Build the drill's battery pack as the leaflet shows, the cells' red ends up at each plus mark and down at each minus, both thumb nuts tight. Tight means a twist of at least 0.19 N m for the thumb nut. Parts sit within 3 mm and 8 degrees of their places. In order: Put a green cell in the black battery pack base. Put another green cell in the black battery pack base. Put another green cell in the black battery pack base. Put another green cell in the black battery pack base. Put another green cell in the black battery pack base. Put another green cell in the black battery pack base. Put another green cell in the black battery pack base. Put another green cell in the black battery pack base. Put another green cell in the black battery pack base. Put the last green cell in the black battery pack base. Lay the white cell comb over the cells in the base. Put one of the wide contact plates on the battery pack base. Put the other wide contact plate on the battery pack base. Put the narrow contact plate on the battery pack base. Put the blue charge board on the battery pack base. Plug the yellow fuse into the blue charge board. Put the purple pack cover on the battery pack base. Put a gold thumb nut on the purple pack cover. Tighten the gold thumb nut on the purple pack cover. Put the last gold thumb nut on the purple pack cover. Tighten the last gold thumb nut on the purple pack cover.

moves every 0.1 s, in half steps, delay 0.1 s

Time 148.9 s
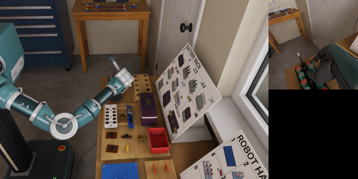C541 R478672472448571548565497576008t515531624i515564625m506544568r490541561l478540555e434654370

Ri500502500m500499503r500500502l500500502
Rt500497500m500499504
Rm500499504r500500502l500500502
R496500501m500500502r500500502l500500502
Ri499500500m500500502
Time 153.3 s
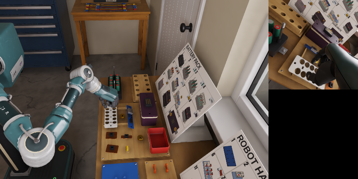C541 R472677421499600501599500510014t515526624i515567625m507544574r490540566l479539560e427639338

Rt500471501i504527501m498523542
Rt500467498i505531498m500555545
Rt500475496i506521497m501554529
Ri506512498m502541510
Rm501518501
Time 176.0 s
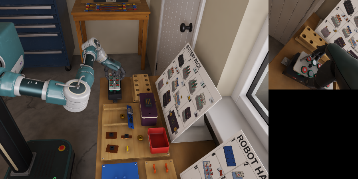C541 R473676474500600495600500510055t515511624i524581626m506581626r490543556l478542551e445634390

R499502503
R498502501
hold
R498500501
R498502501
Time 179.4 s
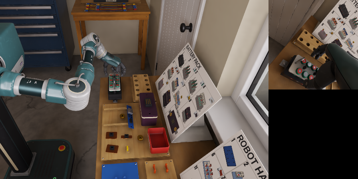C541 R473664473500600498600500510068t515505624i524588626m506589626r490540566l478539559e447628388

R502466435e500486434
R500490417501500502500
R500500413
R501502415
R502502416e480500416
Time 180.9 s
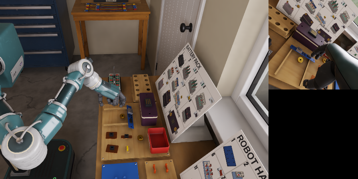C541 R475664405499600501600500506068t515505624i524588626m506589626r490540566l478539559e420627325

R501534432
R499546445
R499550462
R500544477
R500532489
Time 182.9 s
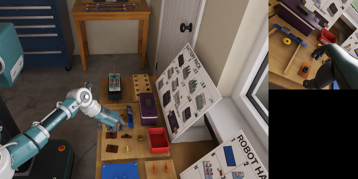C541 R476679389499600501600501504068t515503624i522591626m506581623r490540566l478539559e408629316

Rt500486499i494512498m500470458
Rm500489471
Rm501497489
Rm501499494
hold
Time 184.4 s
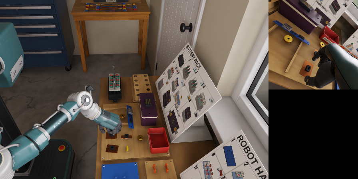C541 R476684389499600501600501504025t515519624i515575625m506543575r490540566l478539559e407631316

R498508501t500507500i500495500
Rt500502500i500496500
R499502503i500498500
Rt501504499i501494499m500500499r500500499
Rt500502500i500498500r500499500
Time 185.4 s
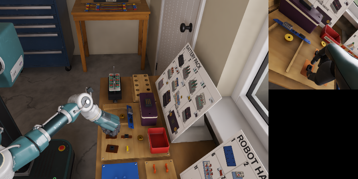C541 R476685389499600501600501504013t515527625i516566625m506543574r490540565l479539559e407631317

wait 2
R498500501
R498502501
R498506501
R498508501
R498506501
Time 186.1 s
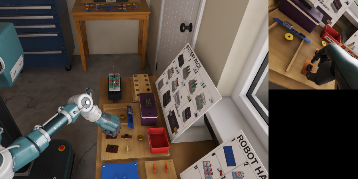C541 R476686388499600501600501504014t515526625i515568625m506543575r490540566l479539560e407632317

R499504503
R499502503
R499502503
hold
R497500503
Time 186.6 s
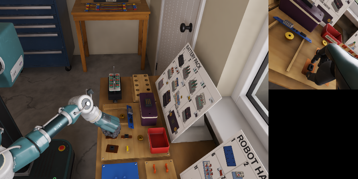C541 R476687389500600501600500504014t515526625i515568625m506543575r490540566l479539560e407632317

R497502503
Ri499500500
R498498501
hold
hold
R499500503
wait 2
Rt500504500i500498500
Rt500506500i500496500
hold
Rt500506500i500495500
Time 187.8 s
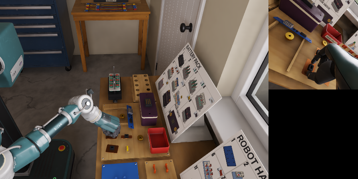C541 R476687389499600501600501504009t515531625i515566625m506543575r490540566l479539560e407632317

Rt500505500i501495500
Rt500501500i501494500
Ri501494500
Rt501506498i501495498m500500499
Rt501511497i501493498m500500497r500500497l500500498
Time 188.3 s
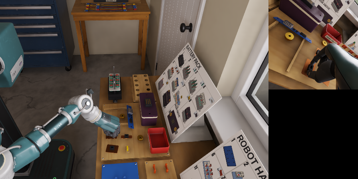C541 R476687389500600501600500504006t515531625i516561626m506543574r490540566l479539560e407632317

Rt501512497i501495498l501500497
Ri501493498m500500497r500500497
Rm500500497r500500497l501500497
Rt501509498m500500497r500500497
hold
Rm500500497r500500497l500501498
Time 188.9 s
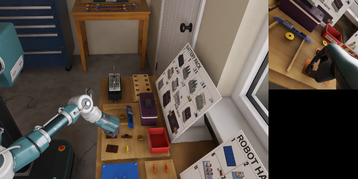C541 R476687389500600501600500504004t515534625i516562626m507544569r490540561l479539555e407632317

hold
hold
R498498501m500500497r500501499l500501499
R498496501
R499494503
R499492503m500501499r499501499l500501499
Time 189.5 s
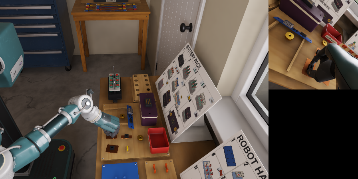C541 R476687388499600501600501504004t515534625i516562626m507544565r491541558l479541553e407632317

R499490503
R498488501
R498488501
R496488501
R497492503
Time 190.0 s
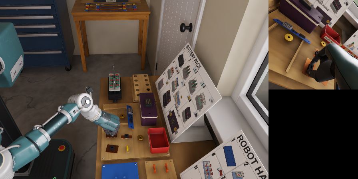C541 R476684389499600501600501504005t515534625i516562626m507545564r490542558l478542552e407631316

R499494503
hold
hold
hold
R497494503
R498488505
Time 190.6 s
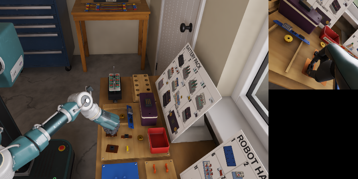C541 R476684389499600501600501504005t515534625i516562626m507545564r490542558l478542552e408631316

R496480508
R497472510
R498466513
R498462518
R499454520
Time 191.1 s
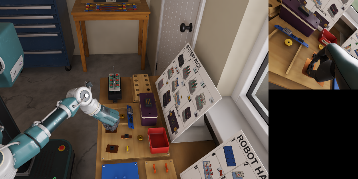C541 R476677391499600501600501504005t515534625i516562626m507545564r490542558l478542552e410629318

R497448520
R496444529
R495442540
R496446548e543486531
R495456557
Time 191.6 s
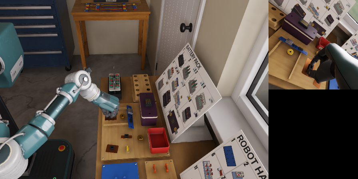C541 R475664397500600501600500504005t515534625i516562626m507545564r490542558l478542552e416627321

R495468563
R494480566
R495490568
R495496570500498500500
R496498572
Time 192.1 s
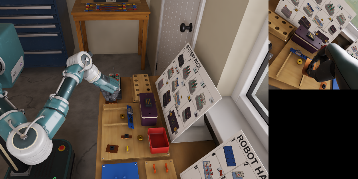C541 R475656416499600501600501504005t515534625i516562626m507545564r490542558l478542552e431627337

R496496572e536498557
R493496570
R493498570499498498500
R493498570
R496496572
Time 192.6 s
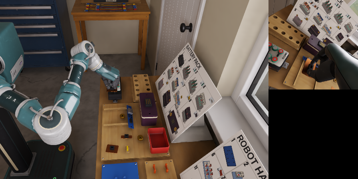C541 R474656435500600500600500506005t515534625i516562626m507545564r490542558l478542552e441627355

R496498572
R494500572e519496563
R494500572502498499500
R494500572
R493502570
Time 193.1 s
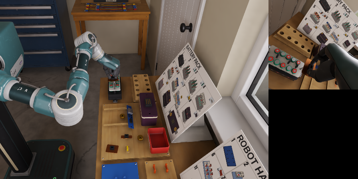C541 R473656455500600501600500507005t515534625i516562626m507545564r490542558l478542552e446627373

R493500570
R495500568
R495502563501498497500e503492556
R494514549
R495528534
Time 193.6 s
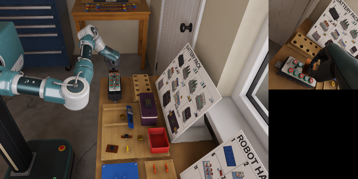C541 R472657472500600501600500508005t515534625i516562626m507545564r490542558l478542552e447626389

R498536518
R498534507500500500500
R498528501
R497524499
R499518498t502509498r500501500
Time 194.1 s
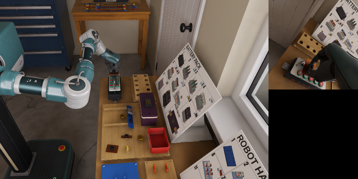C541 R472665476500600501600500508005t515534625i516562626m507545564r490542558l478542552e446631390

R500510500
hold
hold
hold
R496500501503498501500
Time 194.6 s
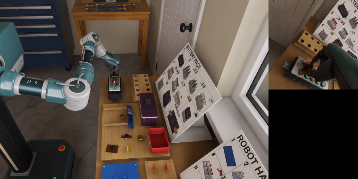C541 R472667475500600501600500508004t516534625i516562626m507545564r490542558l478542552e445631390

R496500501505492502500
R497502499505490502500
R500504500
R498504501
hold
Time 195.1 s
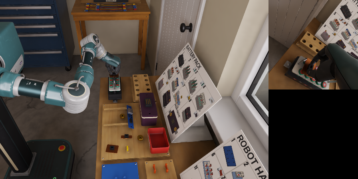C541 R472668475499600504599501513004t516534625i516562626m507545564r490542558l478542552e445633388

R498502501
R498502501
R498504501
R498504501
R498504501
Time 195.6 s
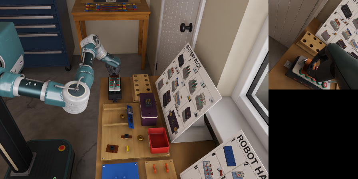C541 R472669475499600504599501513004t516534625i516562626m507545564r490542558l478542552e445633387

R498504501
hold
R498502501t500508497
R499502503
R499502503
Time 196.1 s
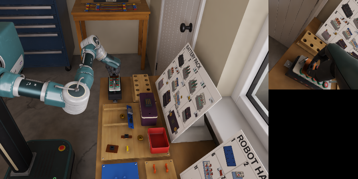C541 R472670475499600504599501513004t516534625i516562626m507545564r490542558l478542552e445634387

R496502501
R498502501
R498502501
R498502501
R498504501
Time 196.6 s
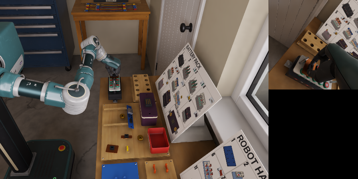C541 R472671476499600504599501513005t516534625i516562626m507545564r490542558l478542552e445634387

hold
R498500501
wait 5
R498498501t500505499i500495499
Rt500501500i500499500
Rt500499500i500501500
Rt500499500i500501500
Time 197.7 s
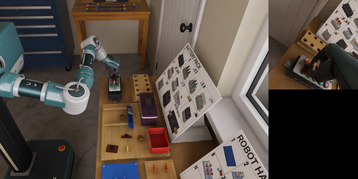C541 R472671476499600504599501513006t515533625i515563626m507545564r490542558l478542552e445634387

Rt500498500i500502500
Rt500497500i500503500
Rt500494500i500505500m500500502r500500502l500499502
Ri500503500m500498504r500500503l500498504
Rm500498505r500500504l500499503
Rm499500506r500498506l500500503
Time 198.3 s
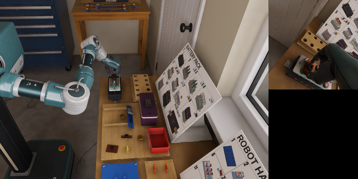C541 R472671475499600504599501513014t515527625i515568626m507543567r490542560l478540555e445634387

Rm500500503l500500503
Rm500500502l500500502
R496500501m500500502r500500502l500500502
hold
Rm500500502
R498500501m500500502l501499501
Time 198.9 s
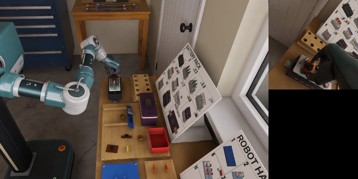C541 R472671475499600504599501513015t515526625i516568626m507543573r490540566l478540559e445634387

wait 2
R498486501
R497472499i499500499
R497454499
R498444494
R501452468498506501500
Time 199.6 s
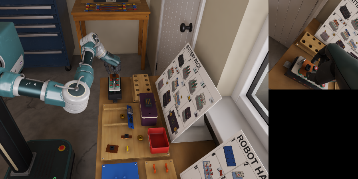C541 R472663475499600504599501513015t515526625i515568625m506543574r490540566l479539559e446630387

R502468435498512501500
R504482418497514499500e500490436
R503494414497514499500
R502500412496514499500
R502500410496514501500
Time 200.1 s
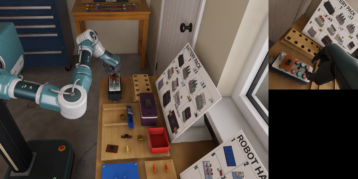C541 R473657456500600503600500502015t515526625i515568625m506543574r490540566l479539559e445629371

R502502410498514501500
R504506411497512499500e477498423
R507510413496510499500
R505514413498506501500
R505518413
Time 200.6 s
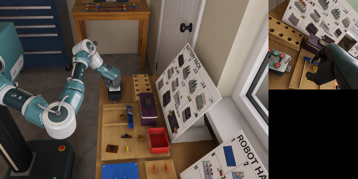C541 R475659431500600501600500490015t515526625i515568625m506543574r490540566l479539559e438630350

R504520411498502501500
R503522409e447496417
R504522411
R504522411
R504522411
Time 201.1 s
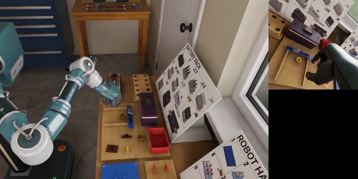C541 R476665406499600500599501489015t515526625i515568625m506543574r490540566l479539559e423629328

R505522413
R506522415
R506524415
R502528418e436478453
R502540435
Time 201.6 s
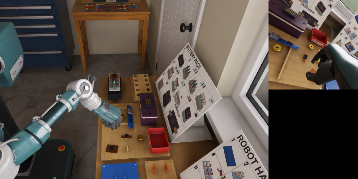C541 R478672382499600500599501489015t515526625i515568625m506543574r490540566l479539559e405626314

R503550454
R501552472
R500542483
R499528492
R499514498
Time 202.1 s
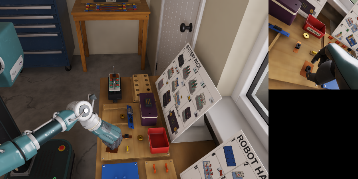C541 R478684372499600500599501489015t515526625i515568625m506543574r490540566l479539559e400627311

R498504501
hold
hold
R497500503
R497502503
R495504504
